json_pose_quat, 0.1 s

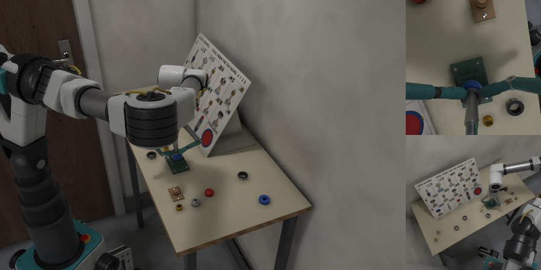R 265 -412 34, 0 0 -100, -15 99 0, 23, tips 0 -17 166, 15 8 168, -17 9 167. Base. Camera -524 -985 875, 68 40 -61, 51 -86 0
{"arm": {"position": [0.265, -0.412, 0.034], "rotation": [0.000, -0.077, 0.997, 0.000], "gripper": 0.023, "thumb": [0.000, -0.017, 0.166], "index": [0.015, 0.008, 0.168], "middle": [-0.017, 0.009, 0.167]}, "base": [0.000, 0.000, 0.000]}

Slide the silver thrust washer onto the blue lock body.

{"arm": {"position": [0.265, -0.413, 0.034], "gripper": 0.030, "thumb": [0.000, -0.023, 0.166], "index": [0.020, 0.011, 0.168], "middle": [-0.021, 0.011, 0.167]}}
